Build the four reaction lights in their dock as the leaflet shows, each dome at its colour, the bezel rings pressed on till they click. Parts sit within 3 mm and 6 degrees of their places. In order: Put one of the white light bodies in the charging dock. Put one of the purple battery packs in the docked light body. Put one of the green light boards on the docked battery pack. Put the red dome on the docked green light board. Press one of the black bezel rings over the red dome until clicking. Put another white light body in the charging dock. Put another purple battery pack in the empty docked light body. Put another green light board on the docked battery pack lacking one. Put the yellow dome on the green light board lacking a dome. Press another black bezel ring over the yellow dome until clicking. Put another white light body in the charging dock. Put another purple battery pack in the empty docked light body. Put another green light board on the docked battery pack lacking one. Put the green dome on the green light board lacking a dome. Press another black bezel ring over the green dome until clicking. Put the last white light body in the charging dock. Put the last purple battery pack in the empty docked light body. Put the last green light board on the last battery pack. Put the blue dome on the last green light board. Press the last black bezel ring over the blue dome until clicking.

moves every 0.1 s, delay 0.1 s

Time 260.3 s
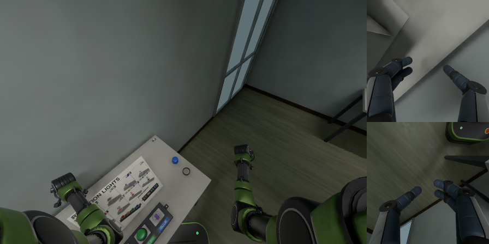C549 R601728352500600500403500476024t500479645i512520647m488520646e560655266 L343721302500600500400500505062t500540645i512461647m488461647e430656250

hold
hold
B495500507
B487498520
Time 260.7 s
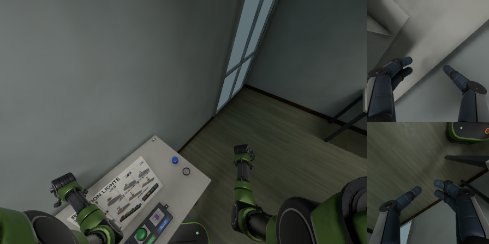C549 R601728352500600500403500476024t500479645i512520647m488520646e560655266 L342721302500600500400500505062t500540645i512461647m488461647e429655250

B477497535
B469496547
B462495558
B457493566
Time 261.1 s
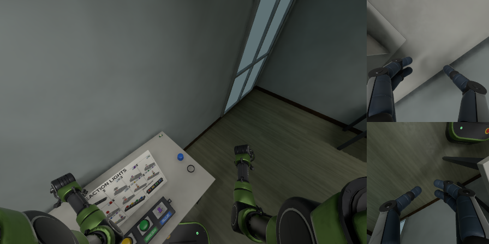C549 R601728350500600500403500476024t500479645i512520647m488520646e560655263 L342721300500600500400500505062t500540645i512461647m488461647e430655247

B454492570
B453492571
R502501501 B455492570
B458493566
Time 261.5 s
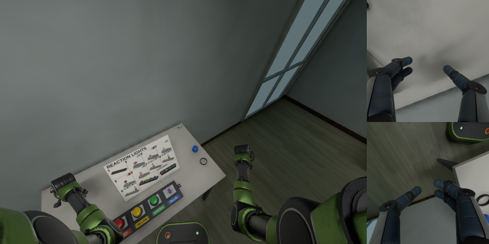C549 R601727352500600500403500476024t500479645i512520647m488520646e561655266 L343721302500600500400500505062t500540645i512461647m488461647e430656251

B463494558
B469496548
B477497535
B486498521
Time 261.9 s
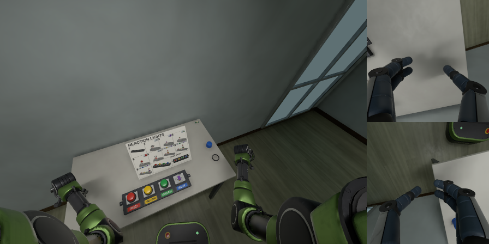C549 R601727353500600500403500476024t500479645i512520647m488520646e560655267 L343721303500600500400500505062t500540645i512461647m488461647e429656249

B497499509
B507497508
B516494515
B525490526
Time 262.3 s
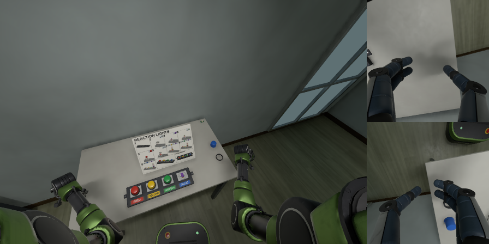C549 R601727353500600500403500476025t500479645i512520647m488520646e560655268 L343721303500600501400500505062t500540645i512461647m488461647e430656252

B533487536
B541484544
B547482550
B552480556
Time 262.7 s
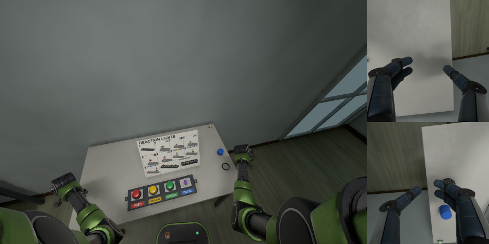C549 R601727353500600500403500476025t500479645i512520647m488520646e560655267 L343721303500600500400500505062t500540645i512461647m488461647e430656251

B554480559
B556480560
B555480559
B553480557
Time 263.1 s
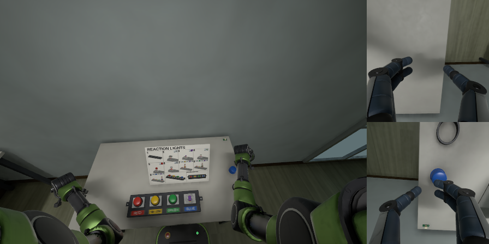C549 R601728352500600500403500476025t500479645i512520647m488520646e559655266 L342721302500600500400500505062t500540645i512461647m488461647e429655250

B548482553
B543484547
B536486538
B527489529
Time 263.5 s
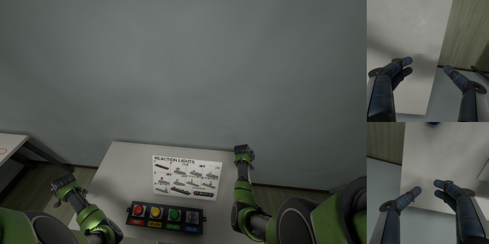C549 R601728351500600500403500476025t500479645i512520647m488520646e559655265 L342721301500600500400500505062t500540645i512461647m488461647e429655249

B518493520
B509496510
hold
hold
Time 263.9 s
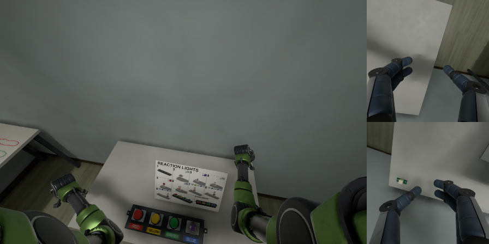C549 R601728350500600500403500476025t500479645i512520647m488520646e560655264 L342721300500600500400500505062t500540645i512461647m488461647e429655248

hold
hold
hold
R513502505501500500500
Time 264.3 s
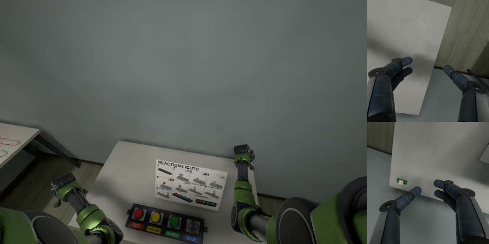C549 R601727352500600500403500476025t500479645i512520647m488520646e560655267 L343721302500600500400500505062t500540645i512461647m488461647e430656251

R527503508503500501500
R544507514506500501500
R554513518509500502500 L501499497
R552524519
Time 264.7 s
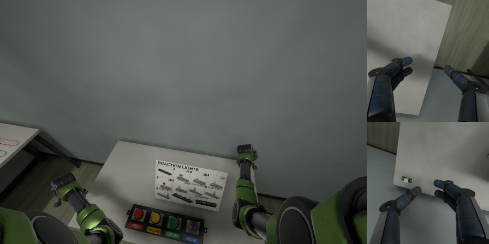C549 R608729354499600502403500476025t500479645i512520647m488520646e563654269 L343721302500600500400500505062t500540645i512461647m488461647e430655250

R543533517
R527536511
R515533506
R506522502
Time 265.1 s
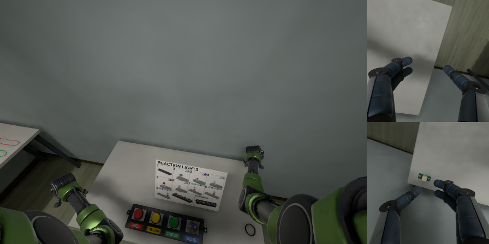C549 R621736360498600508403500476025t500479645i512520647m488520646e570650280 L342721302500600500400500505062t500540645i512461647m488461647e429656250

R502511500
hold
hold
hold
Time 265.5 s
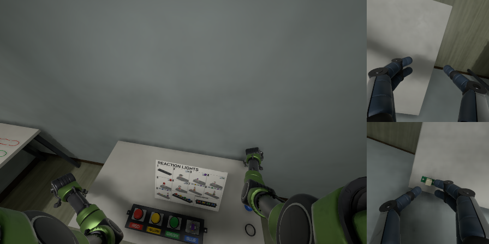C549 R624744361498600509403500476025t500479645i512520647m488520646e573647284 L342721301500600500400500505062t500540645i512461647m488461647e430656250

hold
hold
hold
R499499498
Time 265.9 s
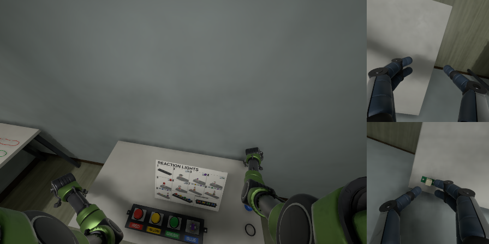C549 R623744361498600509403500476025t500479645i512520647m488520646e573647284 L342721302500600500400500505062t500540645i512461647m488461647e429656250

hold
hold
hold
hold
R500508498501501500500
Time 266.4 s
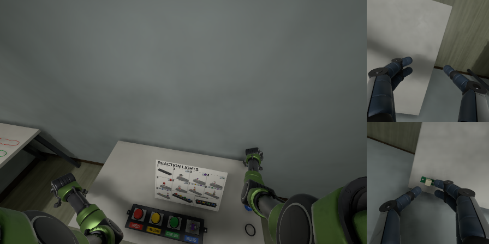C549 R623744361498600509403500476025t500479645i512520647m488520646e573648283 L342721302500600500400500505062t500540645i512461647m488461647e429656250

R500516497
R500516497
hold
hold
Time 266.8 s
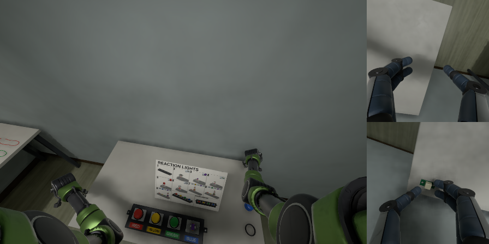C549 R623747361498600509403500476025t500479645i512520647m488520646e574647285 L342721302500600500400500505062t500540645i512461647m488461647e430656250

hold
hold
R500500499
R500502500t500503500i500495499m500497500
R500502500500500499500t500504500i500494499m500496500
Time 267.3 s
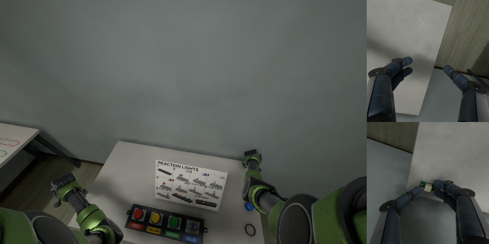C549 R623749360498600509403500476024t500479645i512520647m488520646e574646286 L342721302500600500400500505062t500540645i512461647m488461647e430656250

Rt500504500
Rt500504500i500495500m500496500
Rt500504500i500496500m500496500
Rt500504500i500496500m500496500
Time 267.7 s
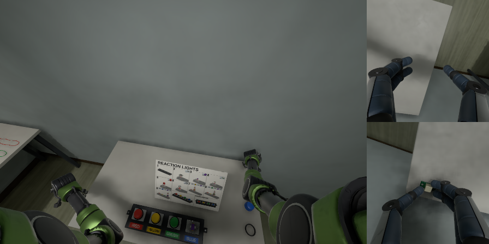C549 R623749361499600509403501476014t500484645i512514646m488516646e574646287 L342721301500600500400500505062t500540645i512461647m488461647e429656250

R500498498t500504500i500497500m500496500
R500494499t500504500m500496500
R500490499t500503499i500498499m500498499
R500491499t500507496i500495497m500494497
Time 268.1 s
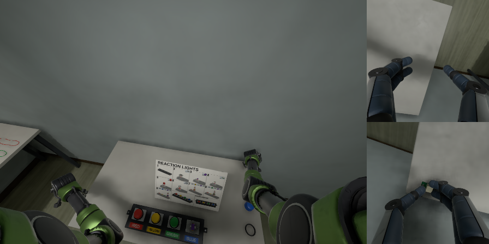C549 R623748360499600509403501476008t500487646i512511646m488513647e574646286 L342721302500600500400500505062t500540645i512461647m488461647e429656250

Rt500511494i500492496m500491495
Rt500510495m500491496
Ri500494498m500490496
R500499499t500508497i500495499m500489496
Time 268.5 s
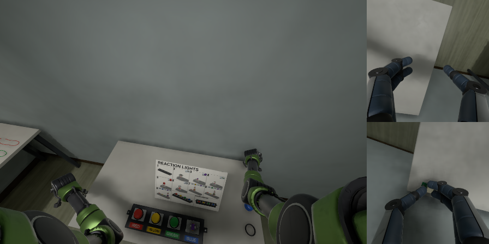C549 R623747360499600509403501476004t500489644i512507644m488513646e573647285 L342721302500600500400500505062t500540645i512461647m488461647e430656250

hold
R496495494t500507498i500497499m500491497 L504499505
R488488484499499499500 L511499516
R476480470 L521498532500501500500
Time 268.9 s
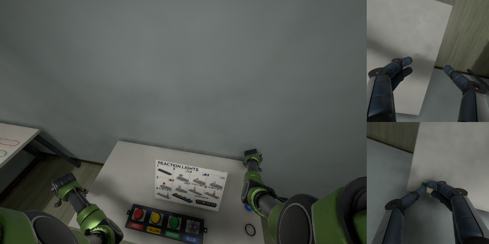C549 R623746360499600509403501477004t500489644i512507645m488513646e573647284 L343721302500600500400500505062t500540645i512461647m488461647e429656250

R465474454497500498500m500490497 L531498548500502500500
R456470443497500497500t500509496i500496498m500489496 L539498560500503500500
R450467437496499497500i500495498m500488496 L543498567500503500500
R449467437496498497500t500510496 L545499571500503500500
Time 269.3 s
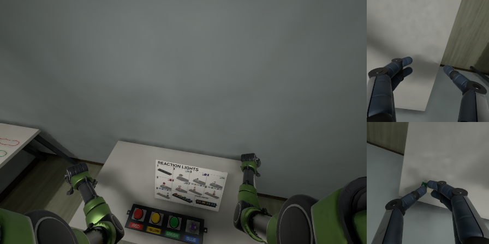C549 R612738346502600507403503476004t500489644i512507645m488513646e563655266 L353720318500600500400500507062t500540645i512461647m488461647e430655254

R453469441497498497500m500488495 L546499572
R457473445497497498500 L545499569501503500500
R460476449497497498500 L542499564
R460476450498496499500 L537500554501502499500
